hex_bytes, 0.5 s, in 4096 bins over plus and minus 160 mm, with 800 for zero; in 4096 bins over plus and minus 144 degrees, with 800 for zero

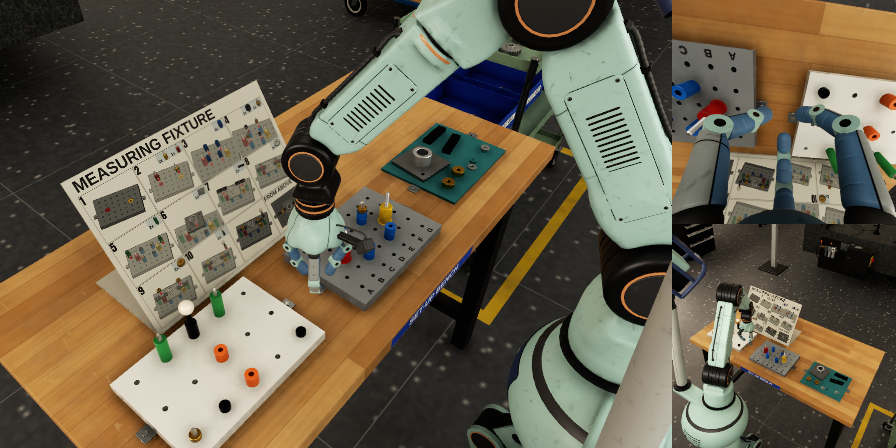R -24 676 595, 0 100 0, -88 0 -47, 32, tips 0 -24 146, 21 12 146, -21 12 147. Base. Camera 1619, 1 69 73, 100 -1 0

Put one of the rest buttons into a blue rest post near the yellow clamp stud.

9EEA5AADE8007FD80CC61800800800800800800800800800800800800
